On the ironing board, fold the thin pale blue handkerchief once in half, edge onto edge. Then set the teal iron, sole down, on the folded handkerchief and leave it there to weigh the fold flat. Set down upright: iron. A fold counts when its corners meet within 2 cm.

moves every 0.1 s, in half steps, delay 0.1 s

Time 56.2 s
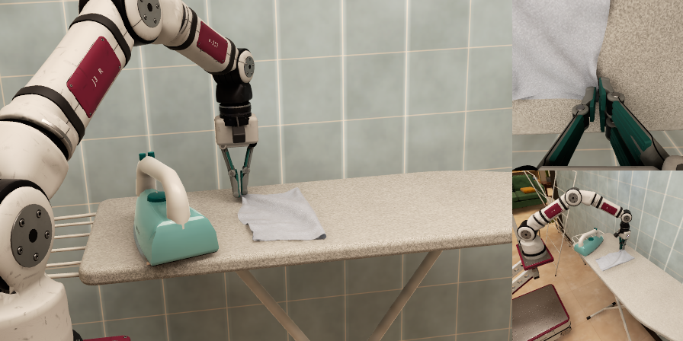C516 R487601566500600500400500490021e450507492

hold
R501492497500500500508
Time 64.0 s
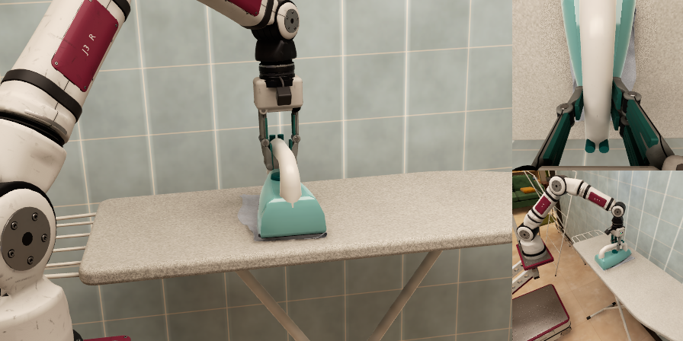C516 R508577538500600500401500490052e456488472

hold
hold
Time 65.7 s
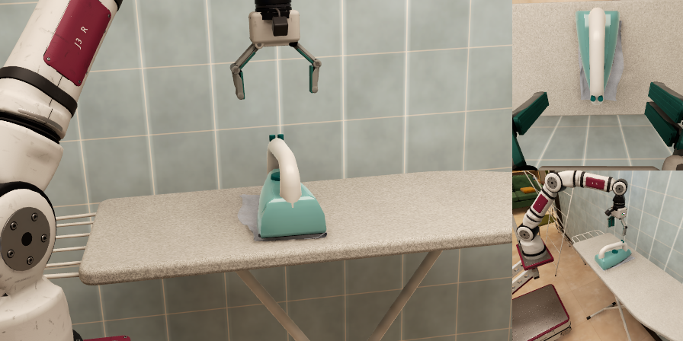C516 R508549538500600500401500490120e454484468

hold
hold
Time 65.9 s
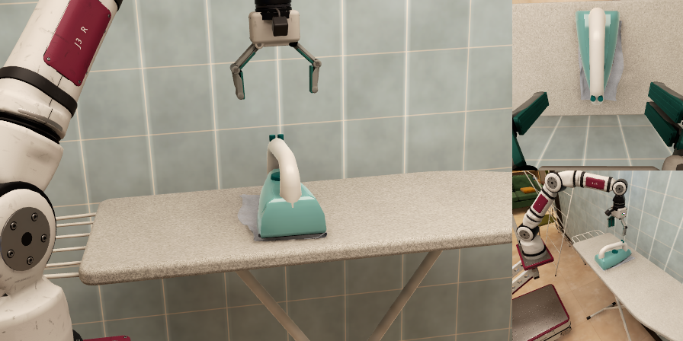C516 R508549538500600500401500490120e454484468

hold
hold
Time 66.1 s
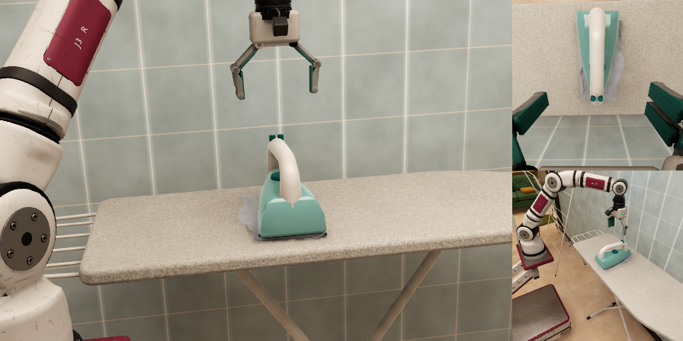C516 R508549538500600500401500490120e454484468

hold
hold
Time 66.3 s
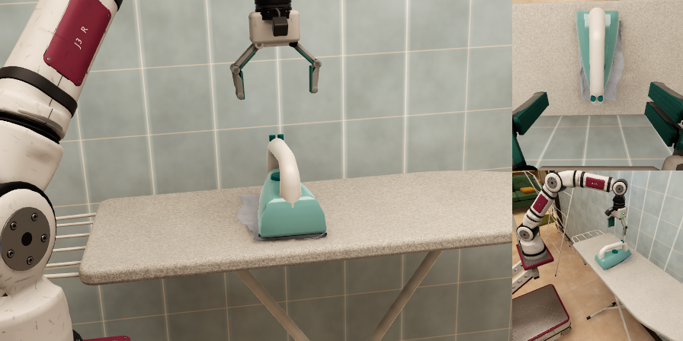C516 R508549538500600500401500490120e454484468

done
